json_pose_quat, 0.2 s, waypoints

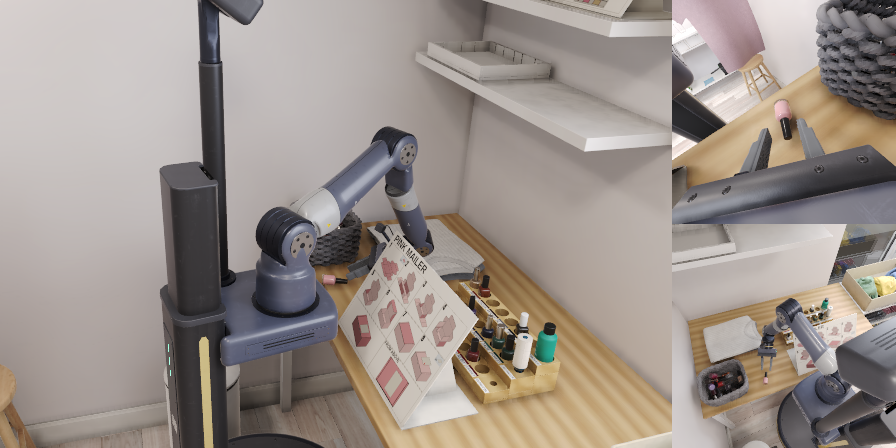R 363 221 50, -71 46 -53, 54 84 0, 39. Base. Camera -482 -1271 1034, 42 80 -44, 89 -45 4
{"arm": {"position": [0.363, 0.221, 0.050], "rotation": [0.465, -0.248, -0.839, -0.139], "gripper": 0.039}, "base": [0.000, 0.000, 0.000]}

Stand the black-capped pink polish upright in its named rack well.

{"arm": {"position": [0.354, 0.226, 0.037], "rotation": [0.463, -0.248, -0.840, -0.139], "gripper": 0.033}}
